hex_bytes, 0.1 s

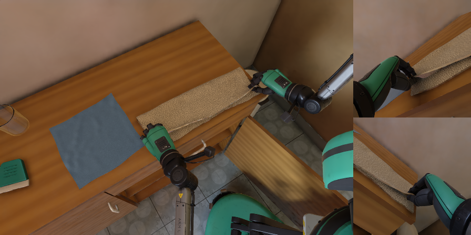R 274 689 457, -33 87 37, -56 -50 66, 0, tips 16 41 125, 21 53 126, 2 50 125, -12 47 121, -28 49 109. L -70 691 272, -26 87 43, 45 50 -74, 0, tips 16 -41 123, 21 -57 125, 4 -56 125, -12 -51 122, -27 -52 110. Camera 1518, -1 90 44, 100 1 0

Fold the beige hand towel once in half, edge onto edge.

8007F381B800800800FFE80080080080080080080080080080080080080080080080881A80F800800800FFF800800800800800800800800800800800800800800800
